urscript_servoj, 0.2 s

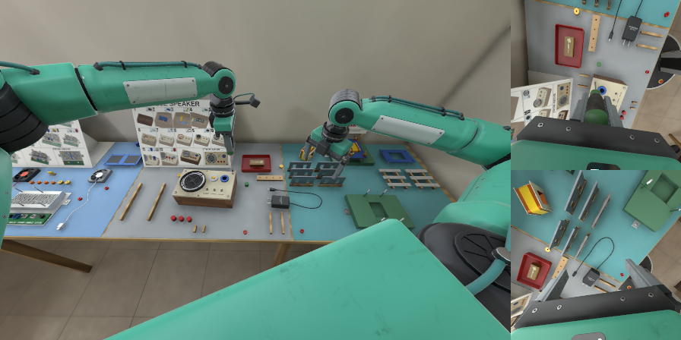R joints 76 79 -73 129 90 -94 -60, 425 -373 184, 0 0 -100, -94 -34 0, 110. L joints 107 3 -103 81 109 -79 -37, 578 -102 230, -1 -3 -100, -93 36 0, 29. Torso joints 624. Base. Head -20 49. Camera 129 -29 610, 62 -23 -75, -34 -94 0
servoj([1.3300, 1.3771, -1.2688, 2.2466, 1.5712, -1.6455, -1.0558]) # right
rq_move(0) # right
servoj([1.8598, 0.0572, -1.8032, 1.4052, 1.9080, -1.3841, -0.6529]) # left
rq_move(188) # left
set_torso([0.624])
set_base([0.000, 0.000, 0.0000])
set_head([-0.3506, 0.8493])

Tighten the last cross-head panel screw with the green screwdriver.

servoj([1.3287, 1.3775, -1.2696, 2.2470, 1.5695, -1.6436, -1.0558]) # right
servoj([1.8997, 0.0479, -1.8566, 1.4081, 1.9424, -1.3370, -0.1605]) # left
rq_move(255) # left
set_torso([0.625])
set_base([0.000, 0.000, 0.0001])
set_head([-0.3522, 0.8493])
